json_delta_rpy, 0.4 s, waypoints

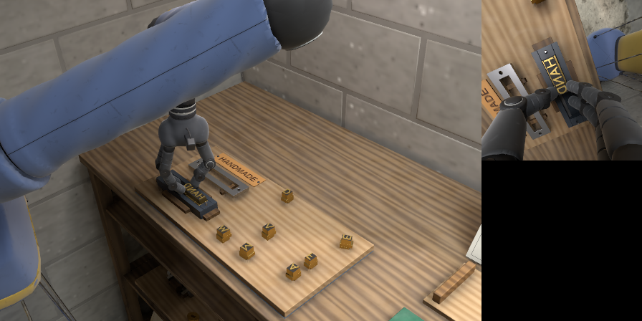R 524 5 66, -8 -2 -100, -97 22 7, 16, tips 0 -18 177, 15 17 179, -15 24 178. Camera 226 -997 829, 33 75 -57, 90 -44 -6

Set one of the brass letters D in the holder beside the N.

{"arm": {"position": {"x": 0.5, "y": 1.4, "z": 3.9}, "rotation": {"roll": 0.4, "pitch": -0.3, "yaw": -0.2}, "grip": 0.15, "thumb": {"thumb_x": 0.0, "thumb_y": -4.1, "thumb_z": 0.1}, "index": {"index_x": 0.0, "index_y": 4.5, "index_z": 0.3}, "middle": {"middle_x": 0.0, "middle_y": 4.2, "middle_z": 0.0}}}
